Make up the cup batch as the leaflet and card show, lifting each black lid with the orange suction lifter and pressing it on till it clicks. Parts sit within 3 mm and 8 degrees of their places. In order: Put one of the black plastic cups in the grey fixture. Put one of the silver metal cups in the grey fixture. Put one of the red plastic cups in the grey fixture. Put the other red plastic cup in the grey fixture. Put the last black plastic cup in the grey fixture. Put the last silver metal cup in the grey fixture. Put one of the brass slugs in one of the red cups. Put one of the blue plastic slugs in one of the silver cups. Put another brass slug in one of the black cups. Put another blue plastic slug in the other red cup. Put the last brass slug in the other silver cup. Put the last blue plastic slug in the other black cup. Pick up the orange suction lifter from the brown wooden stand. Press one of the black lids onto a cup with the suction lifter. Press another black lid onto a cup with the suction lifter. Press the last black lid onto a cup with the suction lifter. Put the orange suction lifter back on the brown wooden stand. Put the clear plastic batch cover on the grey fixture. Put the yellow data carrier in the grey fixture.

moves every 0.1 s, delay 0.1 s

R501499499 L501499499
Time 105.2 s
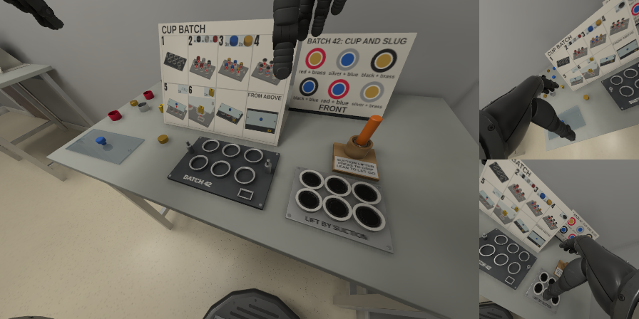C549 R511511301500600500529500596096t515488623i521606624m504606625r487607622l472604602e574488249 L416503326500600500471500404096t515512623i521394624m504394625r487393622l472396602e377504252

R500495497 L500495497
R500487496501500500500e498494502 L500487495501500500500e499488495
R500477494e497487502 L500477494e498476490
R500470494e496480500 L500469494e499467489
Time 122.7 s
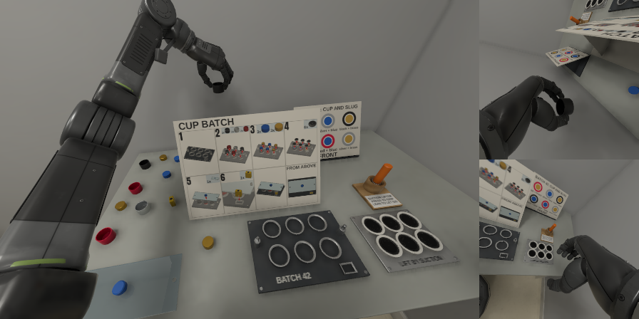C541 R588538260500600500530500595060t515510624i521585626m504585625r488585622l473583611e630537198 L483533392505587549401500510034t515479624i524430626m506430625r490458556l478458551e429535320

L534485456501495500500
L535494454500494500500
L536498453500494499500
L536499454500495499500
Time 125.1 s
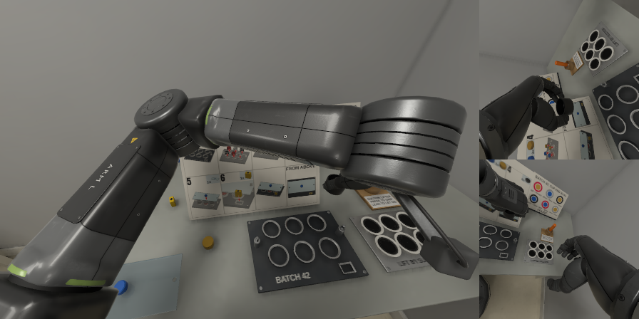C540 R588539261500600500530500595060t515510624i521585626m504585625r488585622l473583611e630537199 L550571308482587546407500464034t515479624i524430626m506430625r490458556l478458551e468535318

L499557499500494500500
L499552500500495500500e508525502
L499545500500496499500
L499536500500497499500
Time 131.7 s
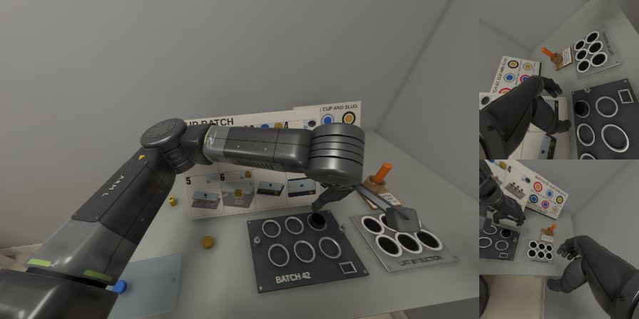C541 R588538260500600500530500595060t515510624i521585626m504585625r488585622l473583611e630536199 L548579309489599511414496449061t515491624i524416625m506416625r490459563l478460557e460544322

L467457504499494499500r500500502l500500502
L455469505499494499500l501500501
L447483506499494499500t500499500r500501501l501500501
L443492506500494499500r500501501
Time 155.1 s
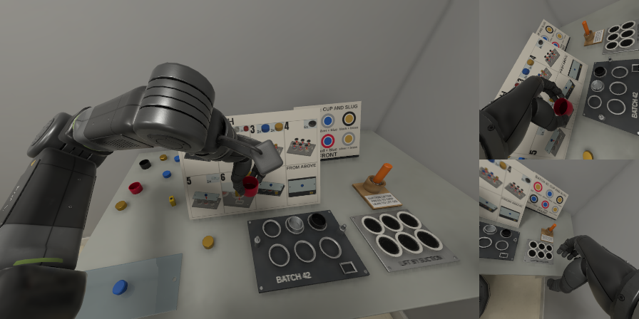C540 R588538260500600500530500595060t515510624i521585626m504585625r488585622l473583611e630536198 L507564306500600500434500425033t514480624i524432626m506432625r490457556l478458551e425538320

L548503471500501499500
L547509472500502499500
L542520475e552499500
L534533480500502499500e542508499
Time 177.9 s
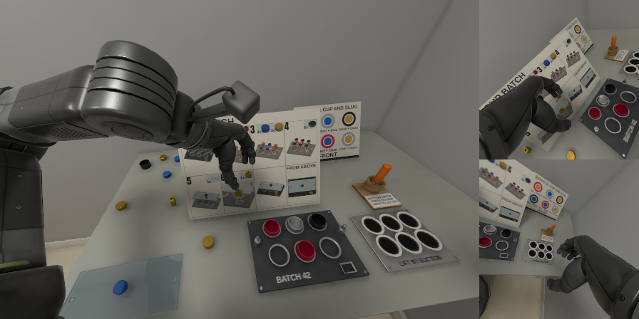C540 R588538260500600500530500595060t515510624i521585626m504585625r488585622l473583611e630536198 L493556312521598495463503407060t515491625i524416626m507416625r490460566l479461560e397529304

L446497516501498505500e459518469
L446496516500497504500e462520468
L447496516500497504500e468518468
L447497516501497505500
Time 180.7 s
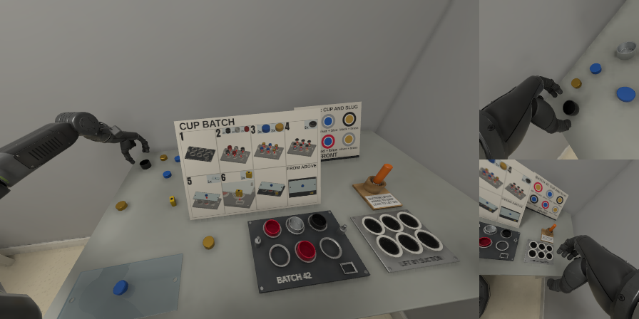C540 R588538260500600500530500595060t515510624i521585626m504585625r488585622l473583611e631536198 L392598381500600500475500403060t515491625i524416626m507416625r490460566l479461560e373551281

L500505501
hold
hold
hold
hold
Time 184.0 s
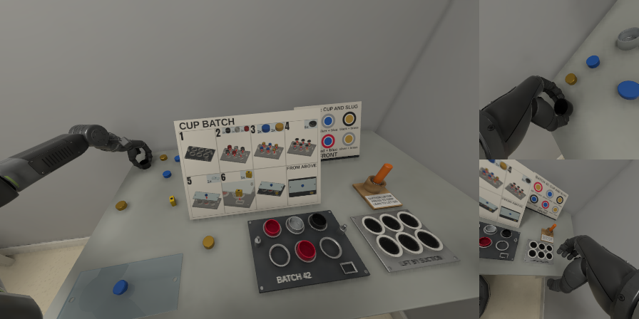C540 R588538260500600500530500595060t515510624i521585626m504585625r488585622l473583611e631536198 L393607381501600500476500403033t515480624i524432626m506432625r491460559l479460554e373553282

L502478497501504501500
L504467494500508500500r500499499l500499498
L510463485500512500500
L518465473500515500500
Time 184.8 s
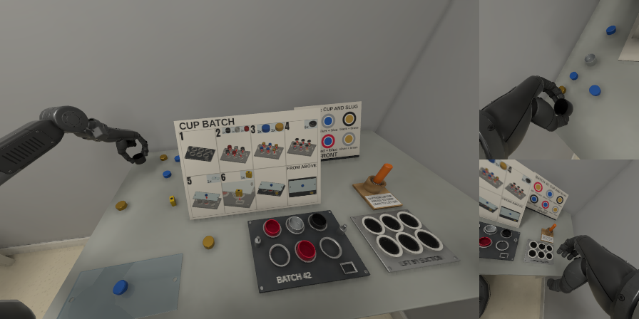C540 R588538260500600500530500595060t515510624i521585626m504585625r488585622l473583611e631536198 L403589365499600501447501415033t515480624i524432626m506432625r490458556l478458551e368553270

L533500451499518499500
L532500452499517499500
L532500452499517500500e494507478
L533500452499518500500e495507480
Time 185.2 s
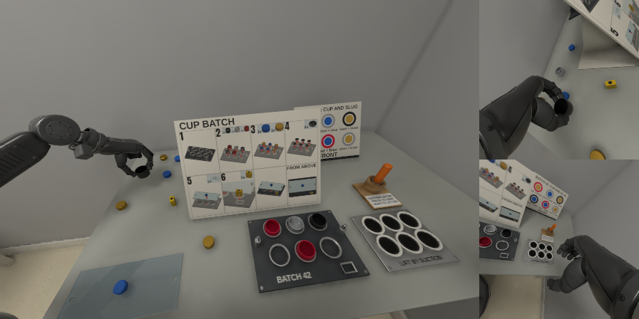C540 R588538260500600500530500595060t515510624i521585626m504585625r488585622l473583611e631536198 L416588345500600501428501430033t515480624i524432626m506432625r490457556l478458551e365554260

L533500451499518500500e496508482
L533499452499518499500
L535501453499518499500
L539501456499518499500
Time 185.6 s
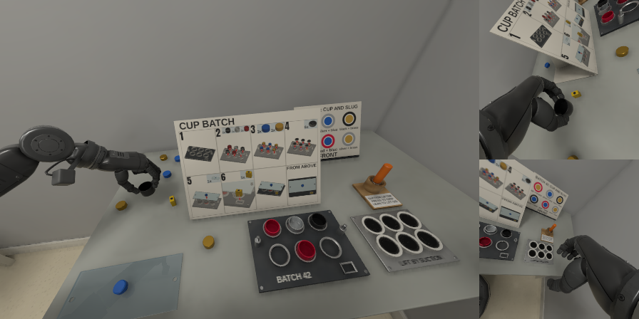C540 R588538260500600500530500595060t515510624i521585626m504585625r488585622l473583611e631536198 L428588326500600501413500450033t515480624i524432626m506432625r490457556l478458551e364557253

L543500462499518500500
L547500466499518500500
L550500472499517500500
L552500477499517499500
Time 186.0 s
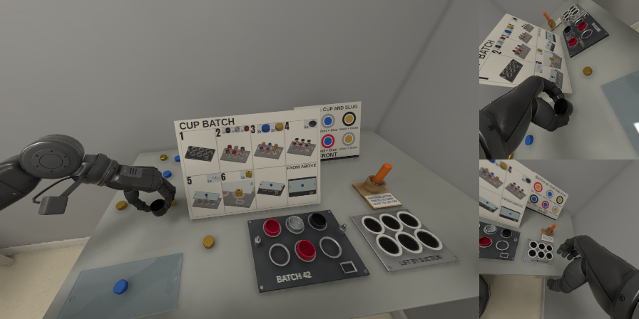C540 R588538260500600500530500595060t515510624i521585626m504585625r488585622l473583611e631536198 L446589310499600501404500473033t515480624i524432626m506432625r490457556l478458551e364555259

L554500481499518499500
L556500483499518500500
L556500485500517500500e527483561
L556499485500517499500
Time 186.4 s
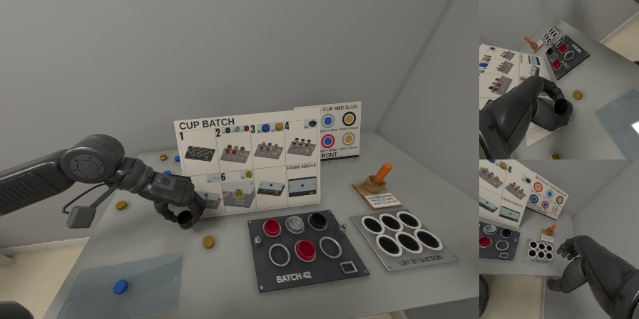C540 R588538260500600500530500595060t515510624i521585626m504585625r488585622l473583611e631536198 L467589302499600500400499498033t515480624i524432626m506432625r490457556l478458551e373549282

L555499485500517499500
L555499485500517499500
L555499485500517499500e555485551
L555500485500518499500e559487546
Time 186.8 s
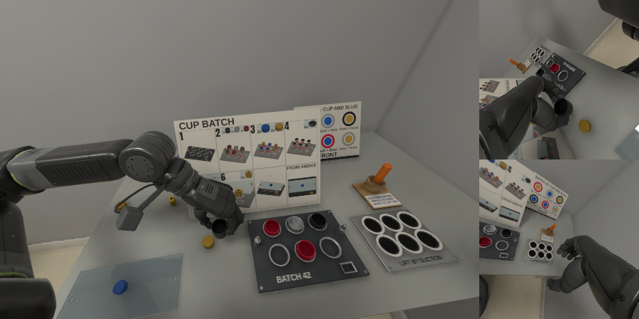C540 R588538260500600500530500595060t515510624i521585626m504585625r488585622l473583611e630536198 L490589296500600501402499522033t515480624i524432626m506432625r490457556l478458551e392543304

L554502485500517500500e563492541
L553506486500517500500e564499535
L546512488500516499500e557502525
L534520490500514499500e544509517
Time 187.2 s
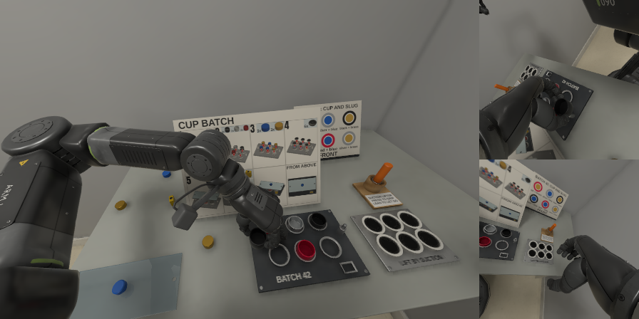C541 R588538260500600500530500595060t515510624i521585626m504585625r488585622l473583611e630536198 L511590289499600500411499545033t515480624i524432626m506432625r490457556l478458551e418541318

L520523494500510499500
L508521497500505499500
L501514500500502499500
L498508500
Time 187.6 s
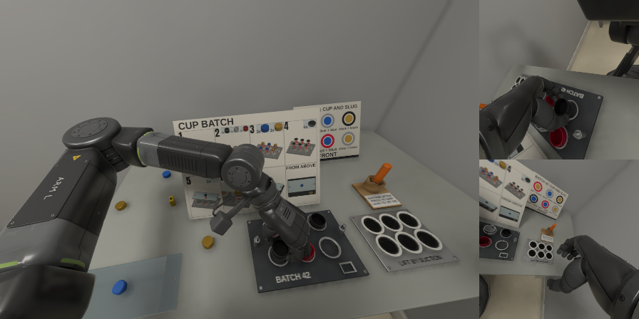C540 R588538260500600500530500595060t515510624i521585626m504585625r488585622l473583611e630536198 L519599287499600500417499555033t515480624i524432626m506432625r490457556l478458551e425546321

hold
hold
hold
hold
L499499500
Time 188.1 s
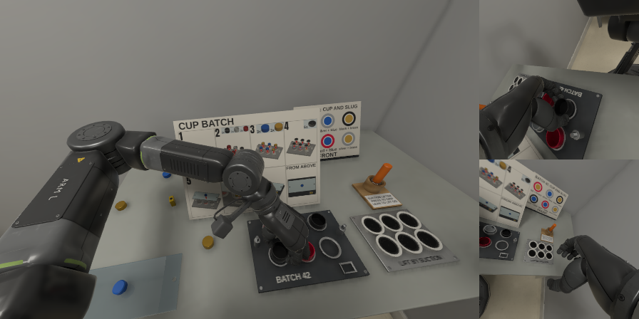C540 R588538260500600500530500595060t515510624i521585626m504585625r488585622l473583611e630536198 L519601287500600500417500556033t515480624i524432626m506432625r490457556l478458551e425547321

hold
L498499500
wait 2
L498500500
hold
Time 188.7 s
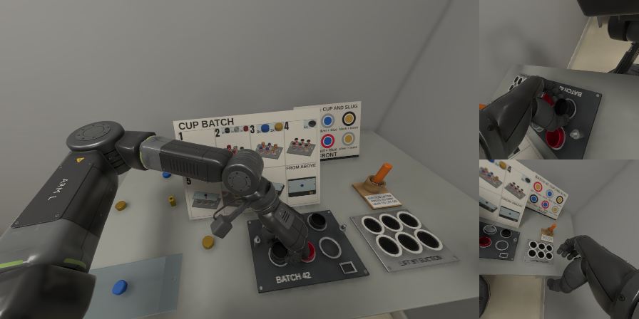C540 R588538260500600500530500595060t515510624i521585626m504585625r488585622l473583611e630536198 L519601287500600500417500556033t515480624i524432626m506432625r490457556l478458551e425547321

hold
L500502498t501480496i499511497m500509497r500501501l501500501
L500504497t502471492i498515495m500513495
L500507498t502470491i498516495
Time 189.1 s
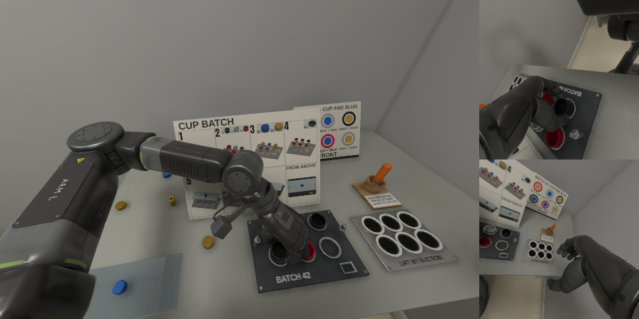C540 R588538260500600500530500595060t515510624i521585626m504585625r488585622l473583611e630536198 L519602287500600500417500556032t514479624i524432625m506432625r490457556l479458551e425547321

L500507500m500514495r499499499
L499507500
L499505499t504470491
hold
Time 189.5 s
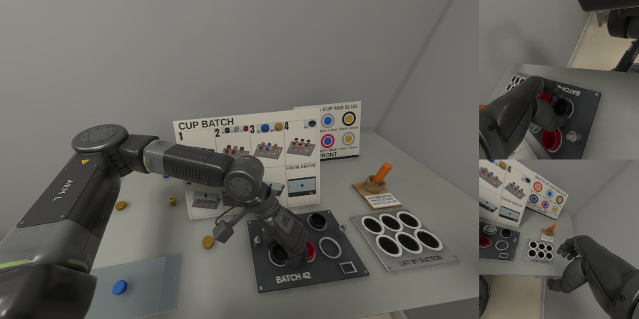C540 R588538260500600500530500595060t515510624i521585626m504585625r488585622l473583611e630536198 L519605287500600500417500556032t513479624i524433625m507432625r490457556l479458551e426549321

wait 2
Lt502484497i499508498m500507498
L499500500t500499500i500501500m500501500
Lt500501500i500499500m500499500
Lt500501500i500498500m500498500
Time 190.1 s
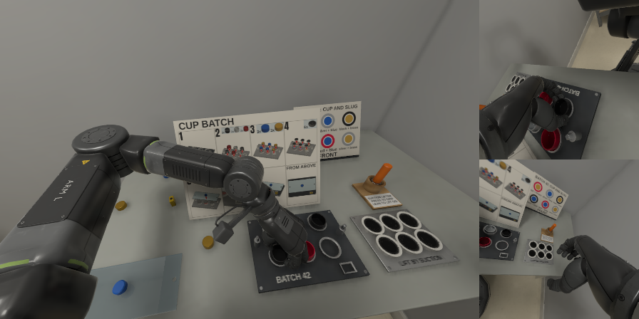C540 R588538260500600500530500595060t515510624i521585626m504585625r488585622l473583611e630536198 L519605287500600500417500556034t513482625i524433625m507432625r490457556l479458551e426549321

Lt500500499i500497500m500497500
L498499500t500501499i500497500m500496500
Lt501506499i500491500m500489500r500502503l500502502
Lt501511500i500486500m500482500r500501503l500501503
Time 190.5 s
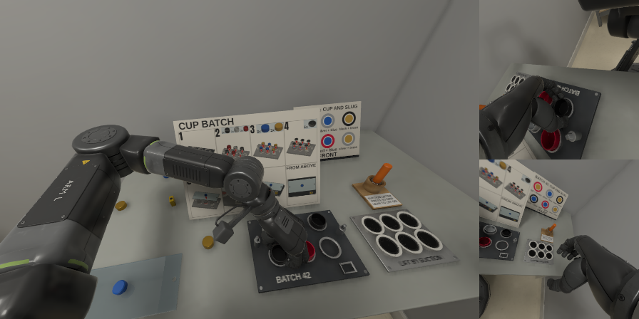C540 R588538260500600500530500595060t515510624i521585626m504585625r488585622l473583611e630536198 L519605287500600500417500556039t513483624i524429625m507429625r490457556l479458551e425549321

Lt501507500r500502506l501502506
Lm500495500l501501504
Lt501500500l500500503
L499495499r500500502l500500502
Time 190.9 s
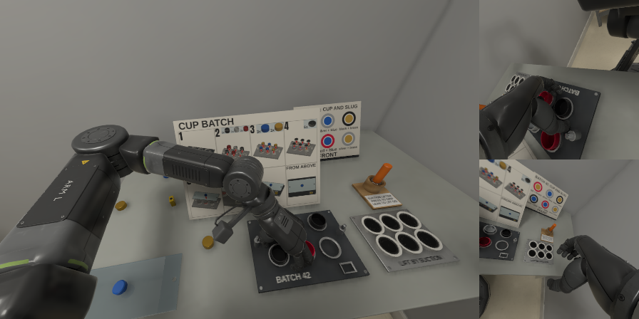C540 R588538260500600500530500595060t515510624i521585626m504585625r488585622l473583611e630536198 L519605287500600500417500556061t514491624i524416625m507414625r490459562l479461557e425549321

L499487499m500501500r500500502
L499476499500499500500r500500502e498486499
L499465500500497500500r500500502l501500501e499478497
L499454500500496500500e497474496
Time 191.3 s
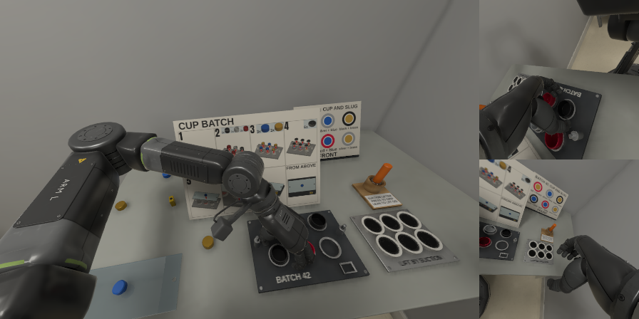C541 R588538260500600500530500595060t515510624i521585626m504585625r488585622l473583611e630536198 L519598287500600500416500555061t515491624i524416625m507415625r490459565l478461559e425544321

L499446499500494500500e496470494
L499442499500493500500e495469493
L499440499500493500500e498469492
L499441500500493500500e499471491
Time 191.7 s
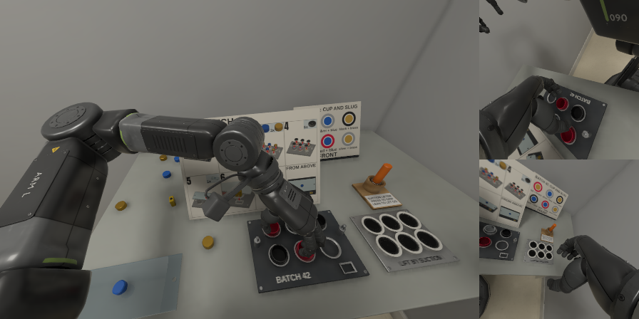C540 R588538260500600500530500595060t515510624i521585626m504585625r488585622l473583611e630536198 L519577287500600501412500548061t515491624i524416625m507415625r490459566l479461559e423532318

L499441500500493500500e499470490
L498441500500493500500e500471489
L498441500500493500500e500471488
L494443504500493500500e500475488
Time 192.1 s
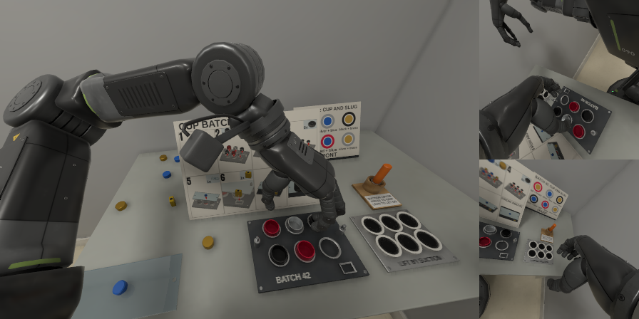C540 R588538260500600500530500595060t515510624i521585626m504585625r488585622l473583611e630536198 L519553287500600501408500539061t515491624i524416625m507415625r490459566l479461559e423520314

L489444512500493500500e495479488
L480454523500492500500
L472467534500492500500
L466480541500493500500
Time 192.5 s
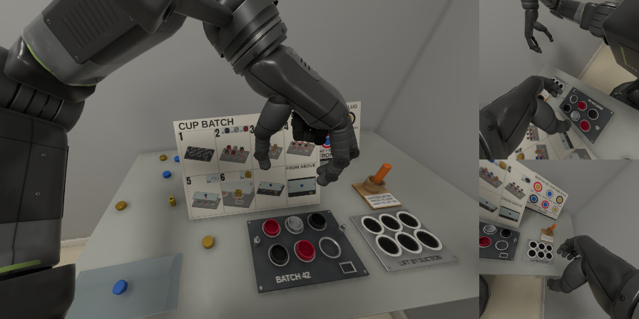C540 R588538260500600500530500595060t515510624i521585626m504585625r488585622l473583611e630536198 L513533294500600501404500528061t515491624i524416625m507415625r490459566l479461559e419515310

L464491544500493500500e475511495
L463497546500493500500e476512495
L463500546500493500500e477513495
L463500545500493500500e482511496
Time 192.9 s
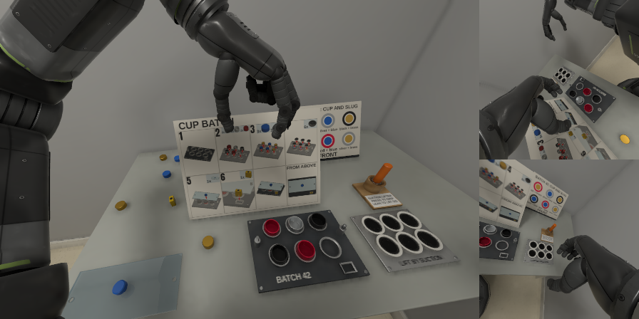C541 R588538260500600500530500595060t515510624i521585626m504585625r488585622l473583611e630536198 L500529312500600500402500519061t515491624i524416625m507415625r490459566l479461559e409520308

L462500545500493501500e485509496
L463499545500493501500e488507496
L463499546501493500500
L463499546501493500500
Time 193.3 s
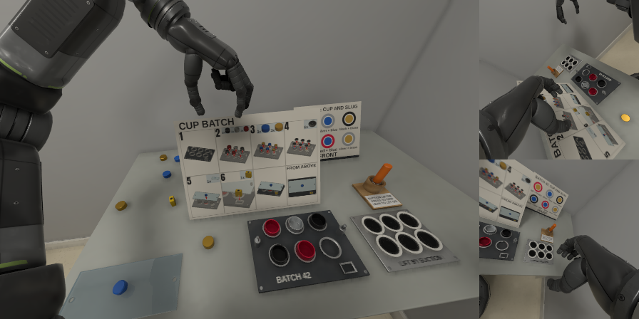C540 R588538260500600500530500595060t515510624i521585626m504585625r488585622l473583611e630536198 L485529330500600500400500509061t515491624i524416625m507415625r490459566l479461559e404523306

L463500546501493500500
L464500545500493500500
L463499545500492501500e504498502
L463499545501492501500e507495503
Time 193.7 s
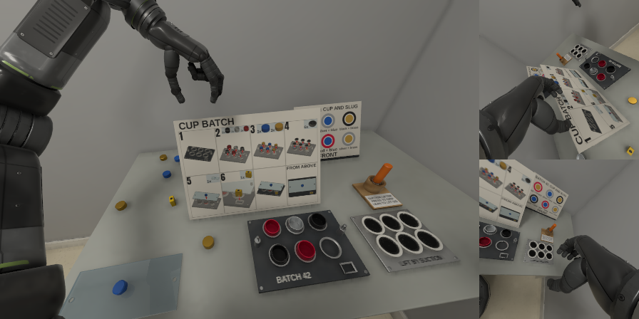C541 R588538260500600500530500595060t515510624i521585626m504585625r488585622l473583611e630536198 L470529349501600500400501499061t515491624i524416625m507415625r490459566l479461559e404525307

L464498545501493501500e513495505
L464501545501493500500e517494508
L465505544501493500500e521493509
L468515541501493501500
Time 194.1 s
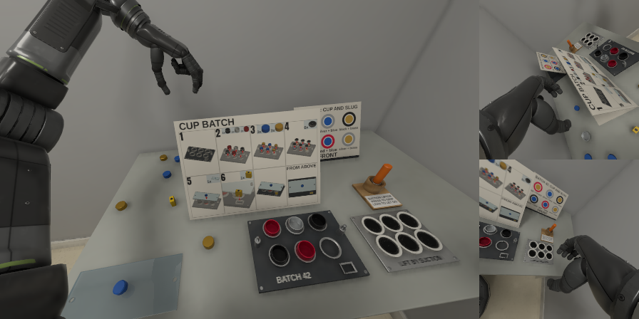C540 R588538260500600500530500595060t515510624i521585626m504585625r488585622l473583611e630536198 L456530368501600500401501489061t515491624i524416625m507415625r490459566l479461559e410523310

L472528536501493501500
L480541526501492501500
L487550515501492500500
L494555506501493500500
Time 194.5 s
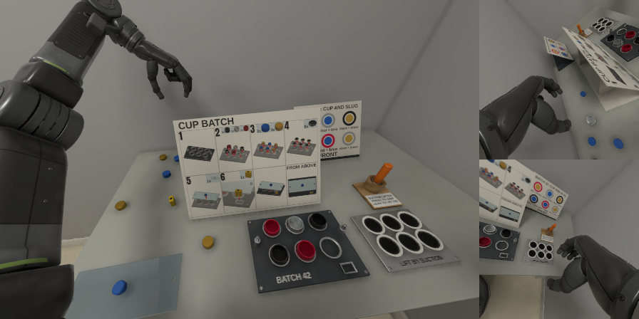C541 R588538260500600500530500595060t515510624i521585626m504585625r488585622l473583611e630536198 L446543381500600500402500478061t515491624i524416625m507415625r490459566l479461559e409530311

L498557502500493500500e469531489
L500557500500493500500e473526489
L501557499500493500500e477525489
L501558499500493500500e480525489
